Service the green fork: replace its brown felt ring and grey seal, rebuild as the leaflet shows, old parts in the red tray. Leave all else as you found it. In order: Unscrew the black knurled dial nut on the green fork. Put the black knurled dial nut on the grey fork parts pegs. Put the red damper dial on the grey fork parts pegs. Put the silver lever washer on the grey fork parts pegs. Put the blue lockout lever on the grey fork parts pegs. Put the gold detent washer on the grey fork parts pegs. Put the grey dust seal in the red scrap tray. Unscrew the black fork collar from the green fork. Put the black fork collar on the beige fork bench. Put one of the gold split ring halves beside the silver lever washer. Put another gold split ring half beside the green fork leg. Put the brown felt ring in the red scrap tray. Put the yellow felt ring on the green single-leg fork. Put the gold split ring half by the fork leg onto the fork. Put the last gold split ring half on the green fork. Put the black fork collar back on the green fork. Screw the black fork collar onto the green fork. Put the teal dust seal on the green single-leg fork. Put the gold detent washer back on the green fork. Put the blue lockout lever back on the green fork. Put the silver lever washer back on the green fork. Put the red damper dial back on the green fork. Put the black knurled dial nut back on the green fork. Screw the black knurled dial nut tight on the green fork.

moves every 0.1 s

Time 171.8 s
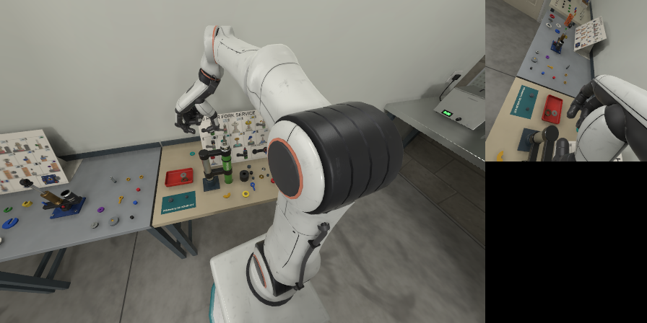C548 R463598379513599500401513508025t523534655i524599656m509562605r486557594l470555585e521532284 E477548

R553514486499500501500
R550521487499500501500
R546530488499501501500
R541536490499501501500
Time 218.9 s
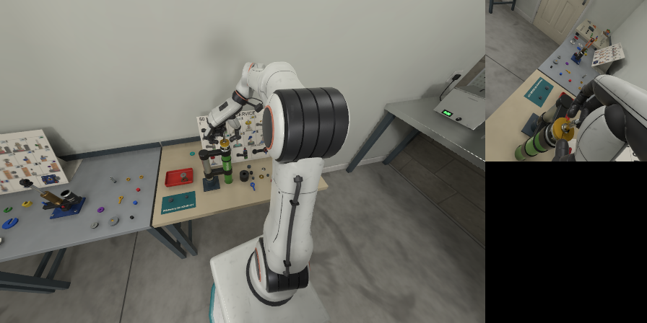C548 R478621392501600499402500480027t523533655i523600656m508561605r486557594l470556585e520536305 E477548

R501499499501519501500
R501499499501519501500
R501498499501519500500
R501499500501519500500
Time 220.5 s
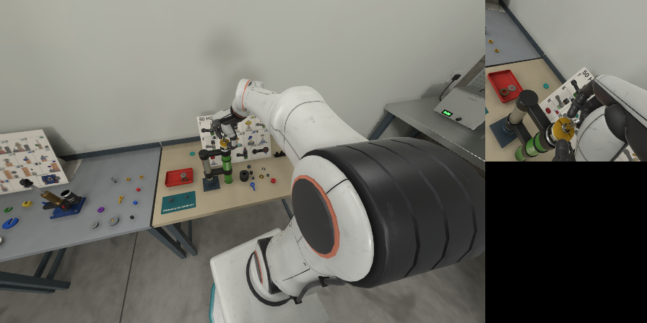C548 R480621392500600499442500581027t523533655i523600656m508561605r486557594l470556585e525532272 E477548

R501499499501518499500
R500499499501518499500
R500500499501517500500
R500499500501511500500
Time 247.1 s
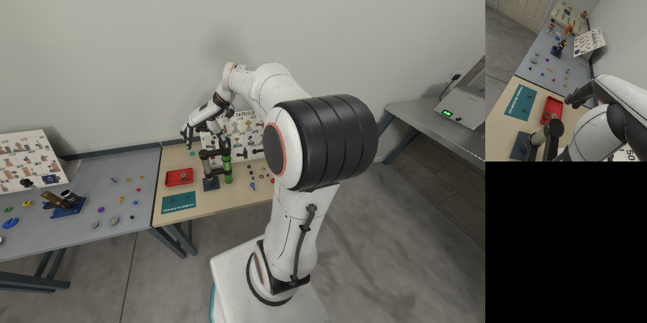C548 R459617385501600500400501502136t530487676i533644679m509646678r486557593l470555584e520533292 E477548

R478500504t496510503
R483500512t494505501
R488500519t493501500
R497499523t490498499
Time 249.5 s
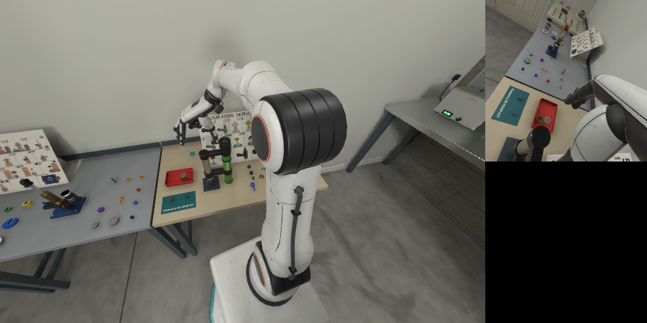C548 R452617392500600500400500502128t520496677i533644679m509646678r486557593l470555584e516535300 E477548

R506500510t498496499
R511500518t499496499
R518500518
R523500511t500493499
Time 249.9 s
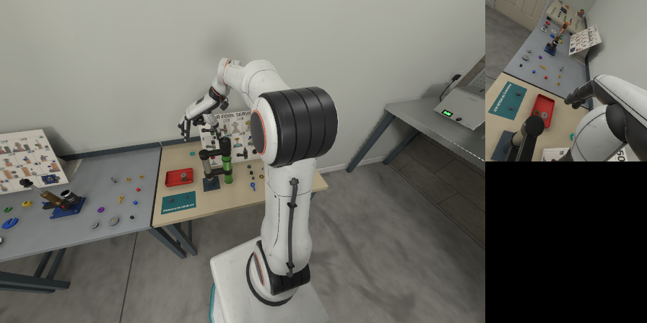C548 R457617398500600500400500502125t517499677i533644679m509646678r486557593l470555584e516536304 E477548

R525500500t503493499
R524500491t505494499
R518500482t509494499
R512500476t515496500
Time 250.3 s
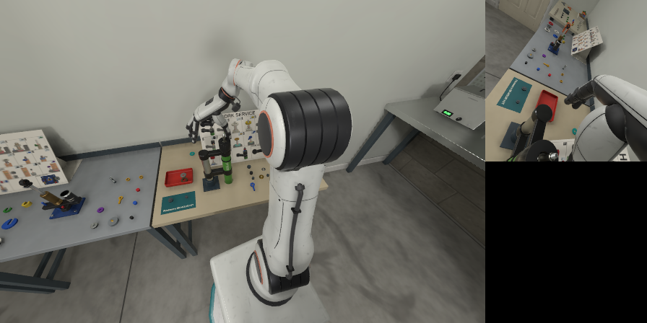C548 R465618395500600501400500500136t509488674i533644679m509646678r486557593l470555584e518535300 E477548

R501499472t518501502
R491499472t520504503
R480499477t517509503
R476500487
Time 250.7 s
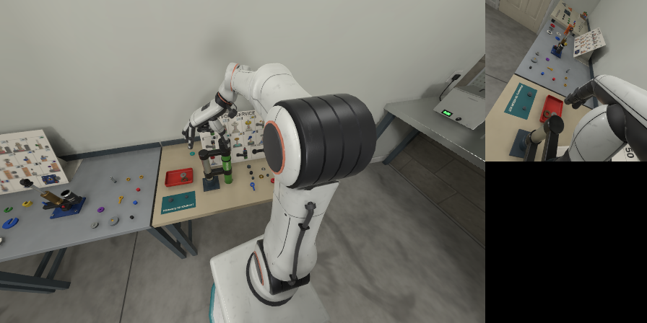C548 R461617386500600500400500502136t533486675i533644679m509646678r486557593l470555584e520533293 E477548

R477500498
R481499506t495502501
R486499514t492498500
R492500520t492496500
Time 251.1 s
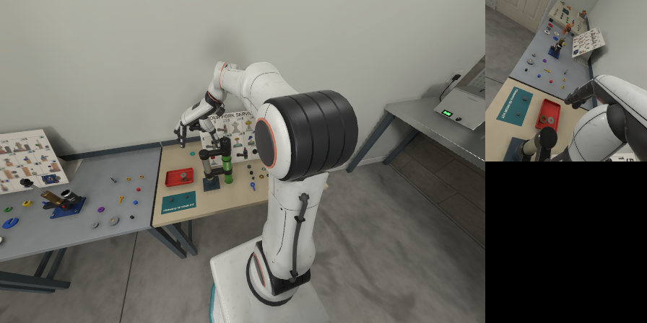C548 R453617389501600499400501502132t533492677i533644679m509646678r486557593l470555584e518534297 E477548

R500500524t488496499
R510501524t485493497
R519501519t486489496
R525501512t490484495
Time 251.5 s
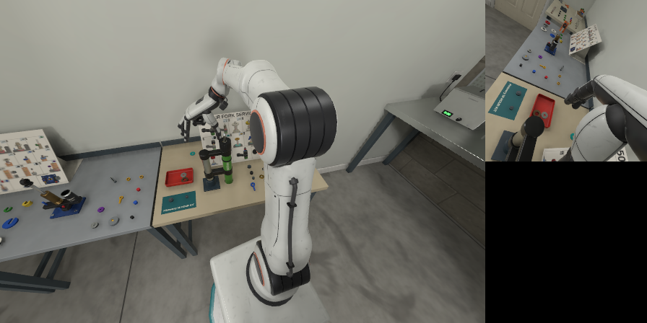C548 R457617398501600500400501502131t514493676i533644679m509646678r486557593l470555584e516536304 E477548

R526500500
R524499491t504494498
R518499483t507500500
R511500477t510504502
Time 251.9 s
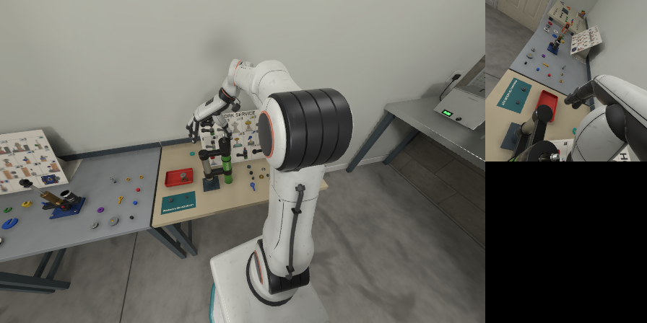C548 R465618395500600501400500501136t511484673i533644679m509646678r486557593l470555584e518535300 E477548

R501500474t512507503
R492499474t515508504
R482499479t514511504
R476500486
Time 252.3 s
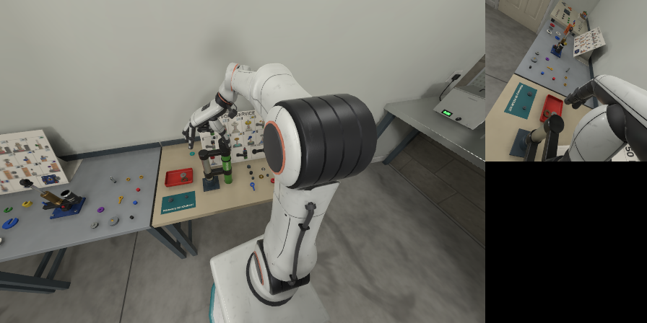C548 R461617386500600500400500502136t530483674i533644679m509646678r486557593l470555584e520533293 E477548

R476500497t498511503
R479500507t495506501
R485500516t494502500
R492500521t492501500
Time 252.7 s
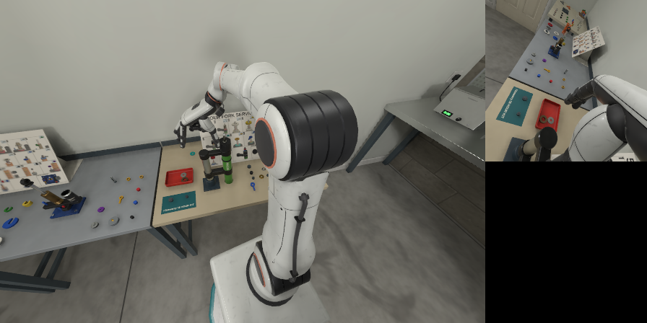C548 R453617389501600499400501503130t531494677i533644679m509646678r486557593l470555584e518534297 E477548

R501500524t489499500
R510501524t489497499
R518500518t491495498
R524501511
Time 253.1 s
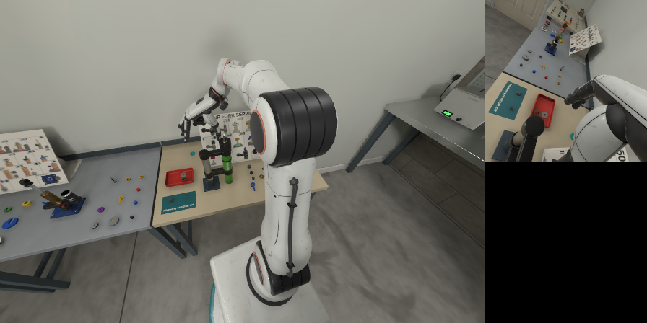C548 R457617398501600500400501502125t516499677i533644679m509646678r486557593l470555584e516536304 E477548

R525501501
R523500492t504495500
R518499483t508495500
R513500477t513495500
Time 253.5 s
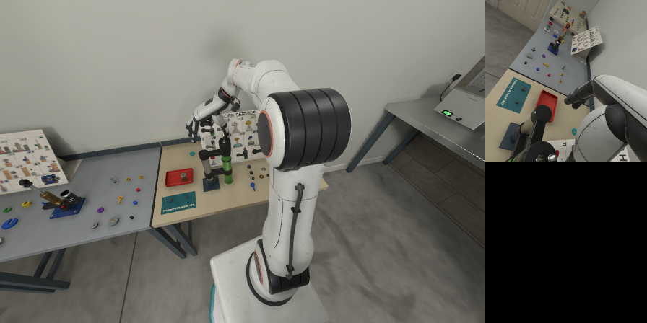C548 R464617395500600501400500500128t505495675i533644679m509646678r486557593l470555584e519535301 E477548

R508501481t518494501
R502500489t522500503
Rt524504503
Rt520507503
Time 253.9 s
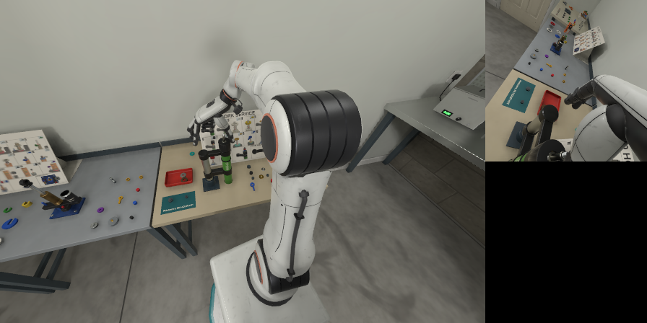C548 R466618393501600501400501500136t521481673i533644679m509646678r486557593l470555584e519534298 E477548

R499500496499501501500t508512504i500501499m500497500
R506500496499496501500t500512504i500495499m500492500
R514500497500490500500t494511503i500492499m500488500
R519502499500486500500t495507502m500488500
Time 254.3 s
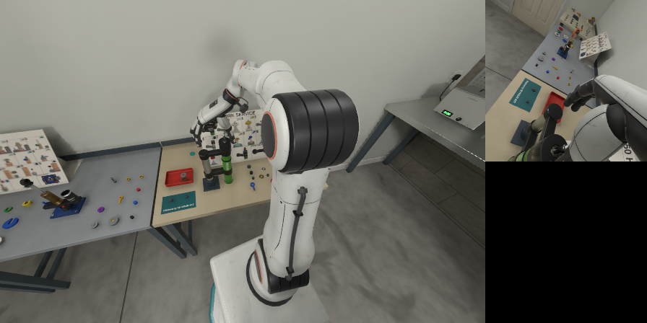C548 R470618392501600501401501490125t523490677i533635678m509635678r486557593l470555584e520535299 E477548

R521502499500484500500i501492499m500488500
R522501499499484500500i501488500m500488500
R521500499499486500500i500488500m500488500
R513501499499492500500i500487500m500488500
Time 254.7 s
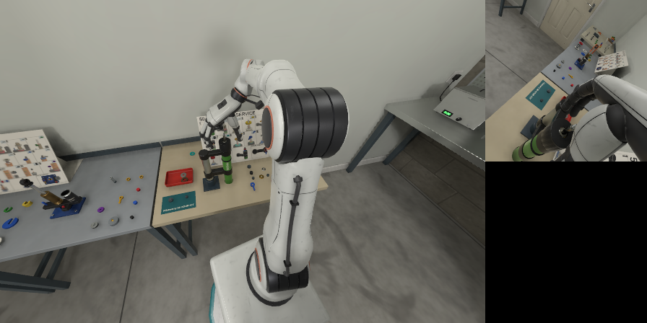C548 R478618392499600501405500468109t522490677i534621678m509619678r486557593l470555584e520536305 E477548

R505500499t500505501i500498500m500499500
Rt500522503i499493500m499494499r500500497l500500498
R501499499t500503499i500495500m500497500r500500501l500500501
Rt500501498r500500501l500500501
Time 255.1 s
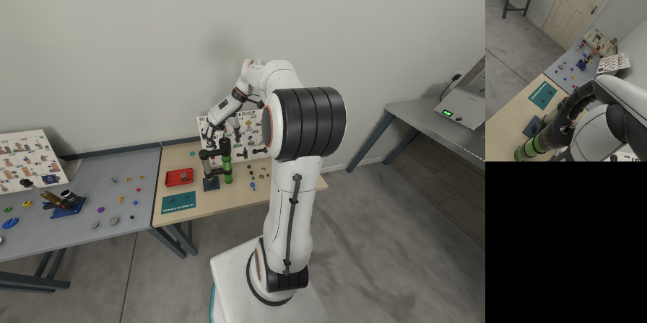C548 R479618392500600500405500468091t522501678i533613678m509613678r486557593l470555584e520537306 E477548

Rt500501498
Rt500510499i500495500m500495500
Rt500512500i500490500m500489500
Rt500513500i500488500m500488500
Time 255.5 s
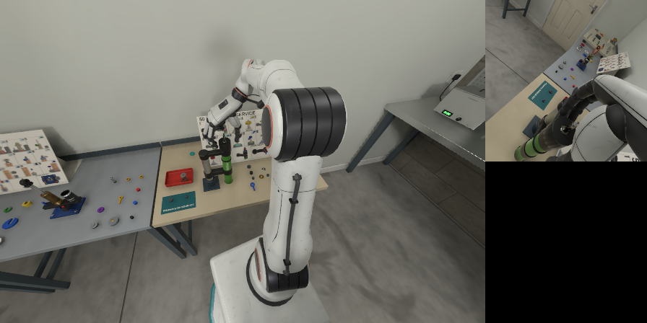C548 R479618392500600500405500468073t522511677i534605678m509605678r486557594l470555585e520537306 E477548

Rt500513500i500488500m500488500
Rt500512500i500489500m500489500
Rt500512500i500499500m499500500
Rt500512500i500502499m500502499
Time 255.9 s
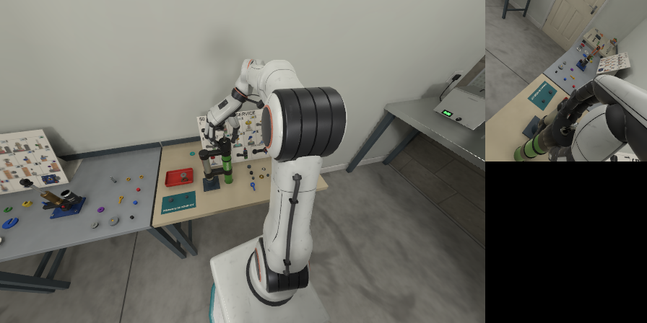C548 R479618391500600500405500468050t522527677i534598678m509598678r486557594l470555585e520537306 E477548

Rt499512500
Rt500505499i499495499m500496499
Rt501519495i498485497m499486496r500500497l501501497
Rt503534490i497478495m499479493r500500496l501501496
